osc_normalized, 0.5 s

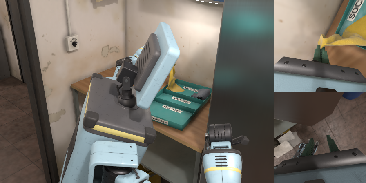R 432 -178 201, 26 13 -96, 45 -89 0, 43. L 403 923 188, 41 64 -65, -35 -55 -76, 2. Base. Camera 63 -954 969, 6 88 -47, 100 -6 0

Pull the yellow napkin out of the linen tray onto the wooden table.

[0.000, 0.000, 0.000, 0.000, 0.000, 0.000, 0.21, -0.003, -0.001, 0.004, 0.000, 0.000, 0.000, 1.00, 0.000, 0.000, 0.000]
